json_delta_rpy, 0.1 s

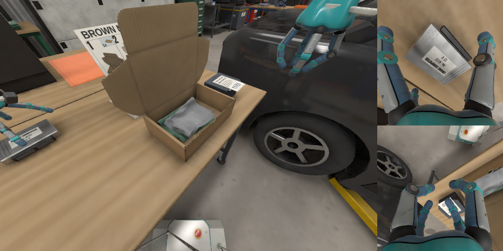R 473 -264 1016, 0 0 -100, 53 85 0, 33, tips 0 -23 123, 32 0 124, 0 23 123, -31 0 123. L 397 517 860, 0 0 -100, -59 -81 0, 126, tips 0 84 117, 94 0 110, 0 -83 118, -92 0 111. Base. Head 0 48. Camera 155 0 1149, 67 0 -74, 0 -100 0

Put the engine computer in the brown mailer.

{"left": {"position": {"x": -0.2, "y": 0.4, "z": -10.8}, "index": {"index_x": 1.7, "index_y": 0.0, "index_z": -1.3}, "ring": {"ring_x": -1.3, "ring_y": 0.0, "ring_z": -1.2}}}
